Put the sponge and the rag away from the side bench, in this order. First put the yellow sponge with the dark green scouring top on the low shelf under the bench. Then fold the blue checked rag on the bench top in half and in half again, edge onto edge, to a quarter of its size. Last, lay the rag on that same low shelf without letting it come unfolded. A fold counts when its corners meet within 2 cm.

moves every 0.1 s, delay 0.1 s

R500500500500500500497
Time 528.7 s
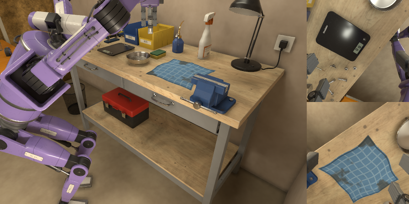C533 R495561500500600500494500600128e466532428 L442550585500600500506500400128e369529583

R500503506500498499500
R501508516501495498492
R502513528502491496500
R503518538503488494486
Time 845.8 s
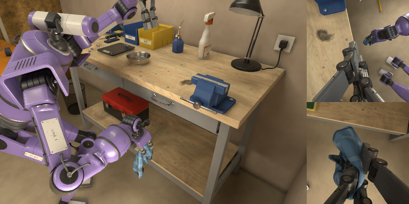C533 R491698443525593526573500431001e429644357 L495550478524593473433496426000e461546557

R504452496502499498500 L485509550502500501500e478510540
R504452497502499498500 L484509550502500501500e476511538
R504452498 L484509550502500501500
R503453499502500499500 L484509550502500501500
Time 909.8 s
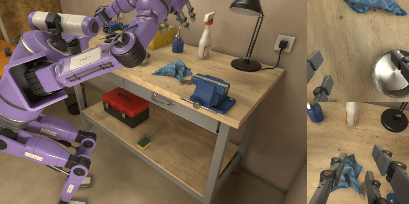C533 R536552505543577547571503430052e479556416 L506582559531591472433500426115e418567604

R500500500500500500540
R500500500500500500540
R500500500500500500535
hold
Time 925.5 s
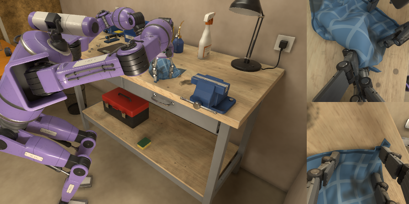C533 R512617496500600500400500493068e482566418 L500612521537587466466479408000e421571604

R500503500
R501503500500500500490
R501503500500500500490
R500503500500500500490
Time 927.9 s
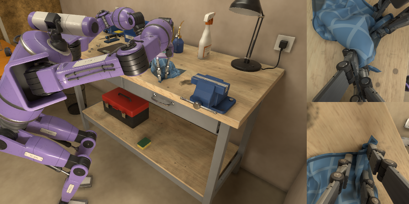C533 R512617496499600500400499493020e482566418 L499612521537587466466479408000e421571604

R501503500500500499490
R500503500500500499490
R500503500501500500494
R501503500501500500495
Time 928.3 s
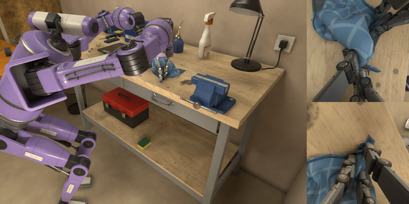C533 R512618496500600499400500494010e482566419 L499612521537587466466479408000e421571604

hold
R500503500
hold
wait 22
R504500498 L501499499501499500500
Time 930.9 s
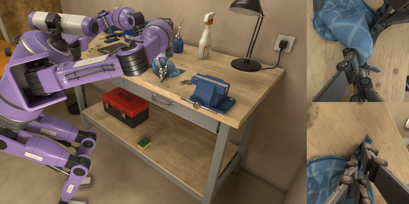C533 R512618497500600500400500494001e482566418 L499612521537587466466479408000e421571604

R507498496501499500500 L501497498
R510495494502498500500 L502496497502499501500
R511492492502498499500 L502494497503499501500
R512490492502497499500 L502494497503499500500
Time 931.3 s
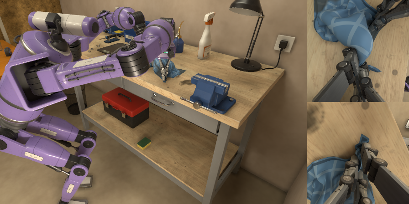C533 R514617495500600501400500492000e482566417 L500611521536588468468480408000e423571603

R512490493502497499500 L501494497502499500500
R512490493503498499500 L501494497502499501500
R513490492503498499500 L502494497503499501500
R513491492502498499500 L502494497503499501500
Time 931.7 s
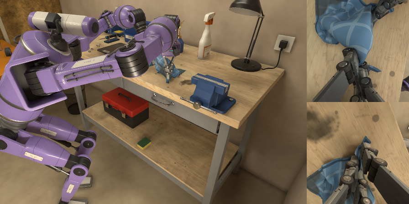C533 R520612492501600505401502488000e482565414 L501608519536589472469483406000e427571601

R512491494502498499500 L502493497503499500500
R511489495502497499500 L502492498503499500500
R512488494503497499500 L503491498503499500500
R513485495504497498500 L504488498504499500500
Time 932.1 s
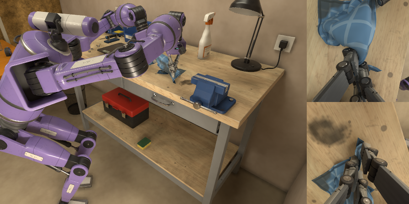C533 R525608489502600509401503484000e481564413 L501605518536590477471488405000e432570599

R514483496505497497500 L504486498504499499500
R513481498505497496500 L505483499505498498500
R512480500505497496500 L505482500505498498500
R512480500506496496500 L506481500505499498500e510489490
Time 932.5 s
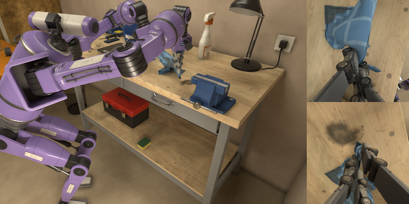C533 R531600487505599516402508480001e481563411 L503599517538591484473494404000e437569595

R513480500506496496500 L507482500505499498500
R513480500506497495500 L507482500505499498500
R512480501506497495500 L506482501506499498500
R512479500506497496500 L506481501505499498500
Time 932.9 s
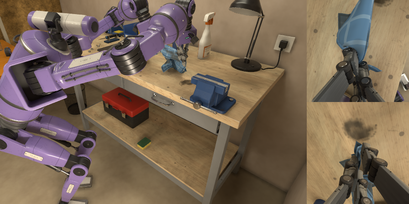C533 R536591487510596525404516475001e480560411 L506591517540591491474502403000e442565591

R512479500506497496500 L505481501505499497500
R511479501505498496500 L505480502505499497500
R510478503504498496500 L506479503505499497500
R509477503504498496500 L506479504505499496500
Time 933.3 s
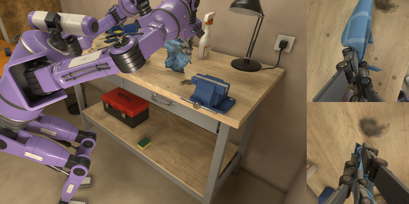C533 R541582488514593534407524472001e479558411 L509582518544590499476511404000e446561586

R509478503504499496500 L506478504505500495500
R508478503504500496500 L506477504506500495500
R507478503504500495500 L505477505506500496500
R507478503503500496500 L505477505505500496500e500489494
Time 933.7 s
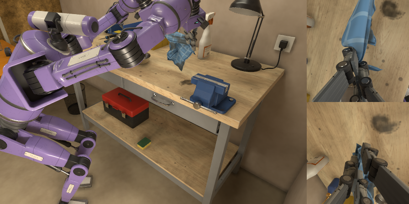C533 R545572489518590540409531472001e478555414 L512572519549587506477520405000e448557582

R507478503503499496500 L506478505504500495500e498488495
R506482504503499497500 L505482504504500496500
R505487502502500497500 L503487503503500497500
R504493500 L501493502502500498500
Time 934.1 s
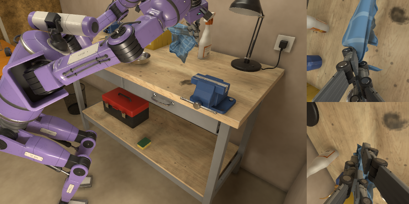C533 R548563491522587545411537472001e477552417 L514563521554583512479527406000e448553580

L500497501
hold
hold
R500501500
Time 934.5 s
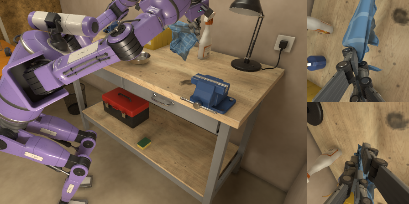C533 R548561491523586545412539472001e477551418 L515561522556582514479529407000e449552579

hold
hold
hold
hold
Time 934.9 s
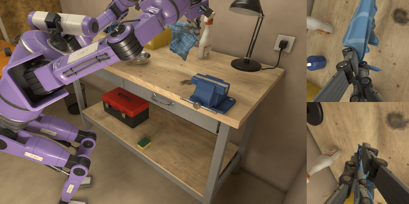C533 R548561491524586545412539472001e477551418 L515561522556582514479529407000e449552579

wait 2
R496502495496500502500 L495502497497501503500
R490505491492499505500 L489505492494503506500
R483507487488499507500 L484507488491504509500
R479508484485499508500 L480508486488504512500
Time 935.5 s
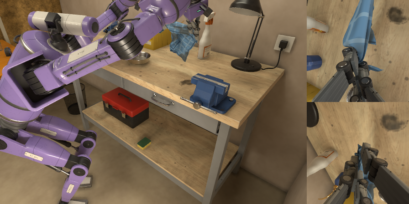C533 R546562489520589540411534469001e477550419 L513562520552585509476524406000e448553580

R478509482484499509500 L478508485487505513500
R478510483484499509500 L479510485488505513500
R480511485484499509500 L481512486488505513500
R483513488485499508500 L484513489488504512500
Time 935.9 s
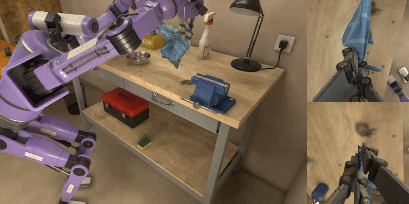C533 R537566482508598520409515462001e476547423 L504566513536593490467503405000e448555581

R493516497490499505500 L493515499492503509500
R503517506 L502517508496501505500
R508518510 L507517512498500502500
R510517511 L508516513498501501500
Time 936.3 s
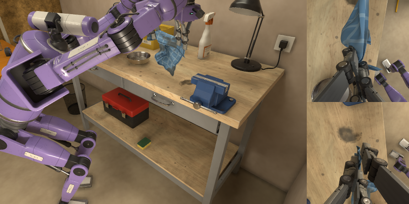C533 R534572480501600506409503460001e476548427 L501572512523595478465487407000e447560585

R510516512501500499500 L509515513
R510516513502501498500 L510515515499500501500e493506508
R511516514502501497500 L511516516500500502500e494506507
R512515515502500497500 L512516517e495506506
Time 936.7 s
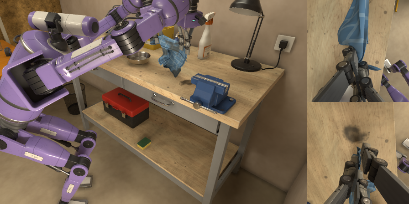C533 R538579486501600507408504460001e478552432 L505579518522595476464485408000e444564588

R513514516502500496500 L513515518500500501500
R513515516503500496500 L513514519
R513515515503500496500 L513514519500500501500
R513515515502501496500 L513515518
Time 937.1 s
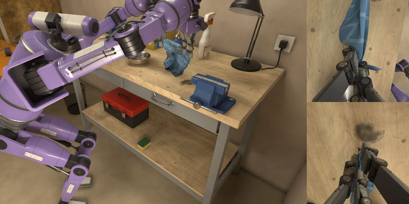C533 R543586493506599511409510460001e479555436 L510586526520595476464484408000e443567591

R512514516503500496500 L514515518500500501500
R512514517503500496500 L513515518
R512515515502500496500 L513515517500500501500
R511515514502500496500 L512516517500499502500
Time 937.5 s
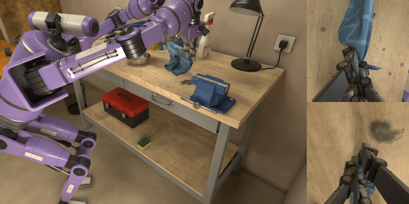C533 R549592500512598514409516461000e480559441 L516592534518595475464483408000e442570592

R510515514502500497500 L511515515
R510515512502501498500 L510515513501500501500
R509516512501501497500 L510515512
R509516511501500497500 L510516512500500502500
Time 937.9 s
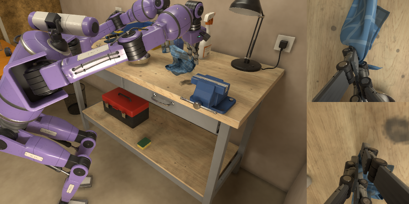C533 R553599506516597517410521462000e480563445 L521599541515596476465482408000e443572592

R509515511501500498500 L510516512
R509515511501500498500 L510515512501500501500
R508516511501500498500 L509515513501500501500e504503498
R509515510501500498500 L509515511501500502500e503502498
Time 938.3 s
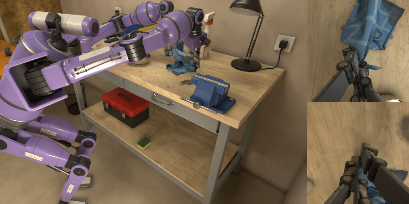C533 R557606511519596518411525462000e480567451 L526606546513596476466481408000e445575592

R508512509501501498500 L508513509
R505510506500501498500 L505509507
R503505503 L502504504500500500500
hold
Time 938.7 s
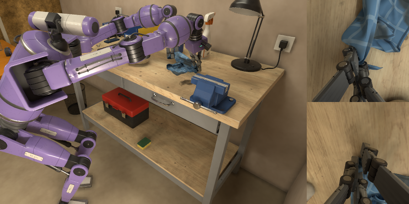C533 R561612514522596519411527463000e479570456 L529612550511597476466481408000e446576591

L500500500
hold
R500500499500500500540
R500500500500500500540
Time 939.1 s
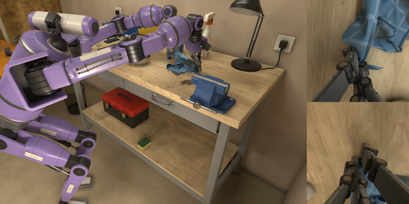C533 R561612515522596519411528463000e479570457 L529612550511597476466481408000e446577591

R500500500500500500540
R500500500500500500540
R500500500500500500540
hold
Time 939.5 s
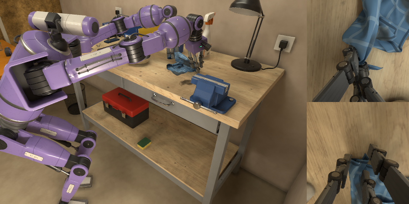C533 R561612515522596519411528463036e479570456 L529612550511597476466481408000e446577591

hold
hold
R500499500
R499494498501500500500
R498488497501500499500
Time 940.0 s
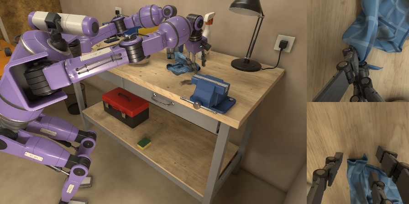C533 R561612515522596519411528463057e479570457 L529612550511597476466481408000e446577591

R498481495502500498500 L500500500
R498477494502500498500
R497476492502500499500
R494477491502499500508
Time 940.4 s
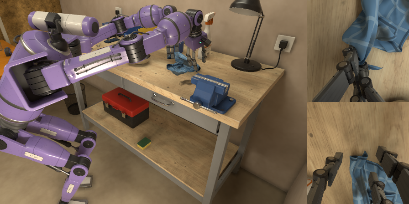C533 R560605513524595521412531464057e480566450 L529612551511597476466481408000e446577591

R491478486501498501500
R487480480499498503517
R482483475498497505500
R478486473497496507521
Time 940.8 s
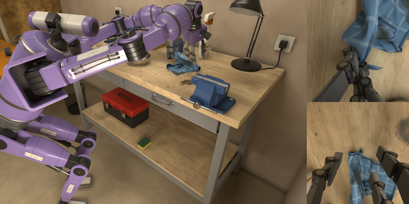C533 R556595506523595522412530463063e480561440 L529612550511597476466481408000e446577591

R477489471497496508500
R478490472497496509508
R482491476497497508500
R486493483498498505500
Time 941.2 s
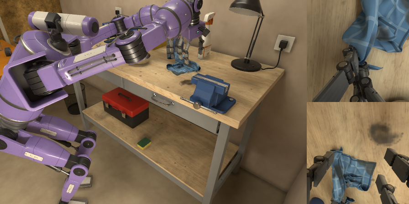C533 R546589494512597519412519457089e481558429 L529612550511597476466481408000e446577591

R492497491498499503500
hold
hold
hold
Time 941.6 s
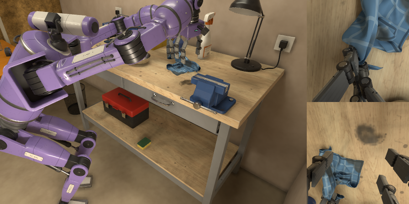C533 R543587489507598517412514455090e480557426 L529612550511597476466481408000e446577591

R499505503499500500489
R497510507497500500468
R496516512495500501500
R495520514494500501460
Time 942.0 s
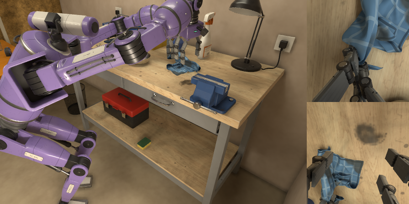C533 R542590491506599515412513454090e480558427 L529612550511597476466481408000e446577591

R495522515493500500460
R495521515493500500460
R494520515494500500460
R495520514494501500460
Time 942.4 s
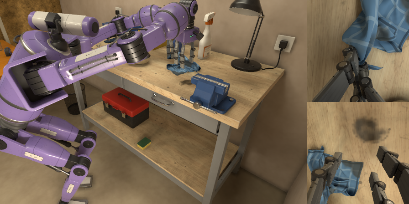C533 R540599497506600505412507453051e481561435 L529612550511597476466481408000e446577591

R496521512494501500460
R496520511495500501461
R497518507
R499516503499500500500
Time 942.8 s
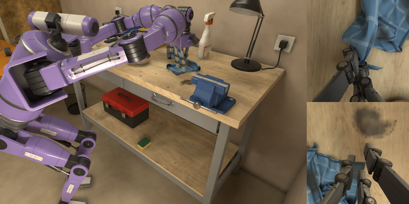C533 R538608503505600496412502453001e481564443 L529612551511597476466481408000e446577591

R500516501
R499515501
R500512500
R500509500
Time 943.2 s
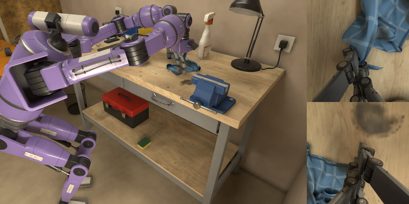C533 R537615504505600495412502453000e482567442 L529612551511597476466481408000e446577591

R500505500
hold
hold
hold
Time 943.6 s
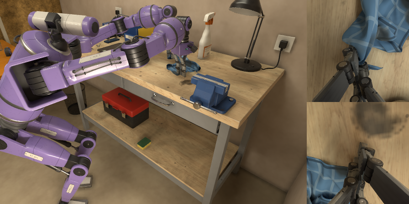C533 R537617504505600495412502453000e482569442 L529612550511597476466481408000e446577591

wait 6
R500501500
R500502500
R500503500
R500503500
R499503498
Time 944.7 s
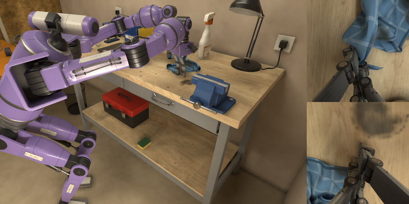C533 R537618504505600495412502453000e482569442 L529612550511597476466481408000e446577591

R499504495499500499500
R499505491
R498504487498499499500
R497504485497498499500
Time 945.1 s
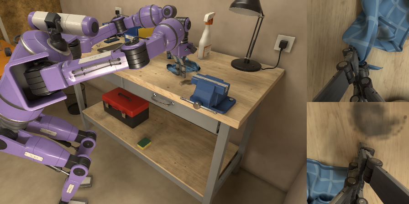C533 R537618502506600495412503453000e483569439 L529612551511597476466481408000e446577591

R497504484497499499500
R497504484498499499500
R497503484498499498500
R498503484497499498500
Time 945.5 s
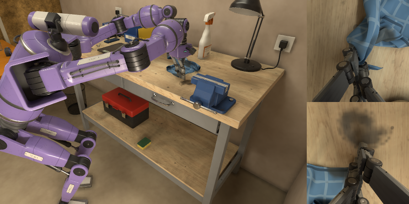C533 R535618496508599493413504452000e483568431 L529612551511597476466481408000e446577591

R497503485497499499500
R497503485497499499500
R497502484497499499500
R497502485498499499500
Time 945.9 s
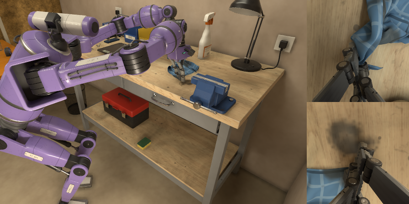C533 R534619489511599490413505450000e483568424 L529612551511597476466481408000e446577591

R497502485498499499500
R497502485498499499500
R497502485498499499500
R497502485497499499500 L500500500
